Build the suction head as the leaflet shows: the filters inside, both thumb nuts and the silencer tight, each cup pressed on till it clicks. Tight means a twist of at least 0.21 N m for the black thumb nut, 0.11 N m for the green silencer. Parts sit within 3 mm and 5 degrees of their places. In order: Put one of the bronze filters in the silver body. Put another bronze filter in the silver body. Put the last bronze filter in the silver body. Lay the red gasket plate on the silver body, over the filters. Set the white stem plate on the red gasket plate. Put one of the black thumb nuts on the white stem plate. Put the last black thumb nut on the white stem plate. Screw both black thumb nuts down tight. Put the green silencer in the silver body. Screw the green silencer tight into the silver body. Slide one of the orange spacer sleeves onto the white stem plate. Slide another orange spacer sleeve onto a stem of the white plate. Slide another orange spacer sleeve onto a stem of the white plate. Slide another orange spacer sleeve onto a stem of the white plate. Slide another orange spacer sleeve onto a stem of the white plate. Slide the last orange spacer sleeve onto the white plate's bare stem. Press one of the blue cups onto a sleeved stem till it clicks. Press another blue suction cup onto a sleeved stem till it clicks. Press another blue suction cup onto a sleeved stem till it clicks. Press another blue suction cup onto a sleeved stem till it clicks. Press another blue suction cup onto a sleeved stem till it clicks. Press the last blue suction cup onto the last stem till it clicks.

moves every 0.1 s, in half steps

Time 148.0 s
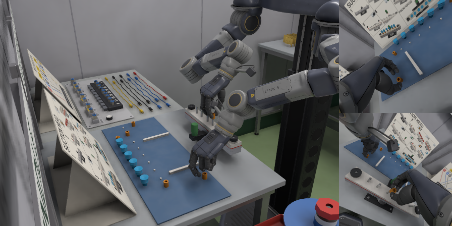C526 R537626499500600501410500457007t515535624i524557625m506555625r490543555l478542551e524608571 L523648446500600501591500542029t515475624i523431625m506431625r490460566l479460559e605561416

R500508502 L502516502t500499500i500501500m501500500r500501500l500501500
L502508502t500496499i500502500m500502500r500500499l500500499
Lt500503501i500499501m500500501r500500501l500500501
R500500502 L500498502
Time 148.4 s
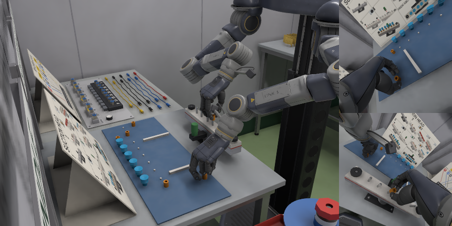C526 R537627499500600501410500457007t516535624i524558625m506555625r490543555l478542551e524608572 L523651446500600501590500543024t515472624i523433625m506432625r490460565l479461559e605563416

hold
Rt499510497i499496499m500495498 Lt500496500i500505500m500504500
R503504504 Lt500494500i500506500m500505500
R503508504 Li500506500m500505500
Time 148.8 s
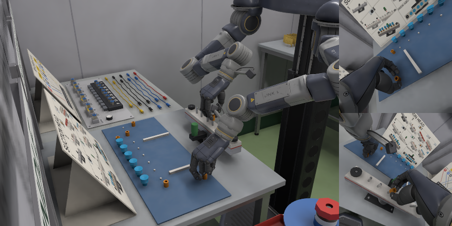C526 R537627499500600501410500457007t515535624i524558625m506555625r490543555l478542551e525609572 L523651446500600501590500543023t515472624i523434626m506434625r490460566l479461560e605563416

R500510502 Lt500496500i500506500m500505500
R500510502 Lt500495500i500506500m500505500
R501508504 Li500506500m500505500
R501508504 Lt500495500i500507500m500505500
